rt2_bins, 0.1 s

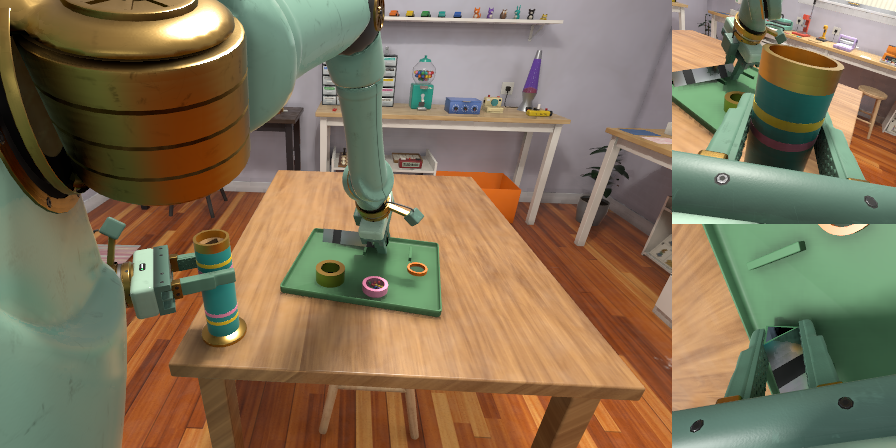R 489 -609 780, 33 -38 -86, -70 51 -50, 27. L 337 -264 877, 9 -100 0, -100 -9 0, 48. Camera -165 -269 1192, 84 -29 -45, -32 -95 2

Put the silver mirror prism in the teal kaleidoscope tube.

0 128 128 134 128 128 128 204 128 128 128 128 128 128 156
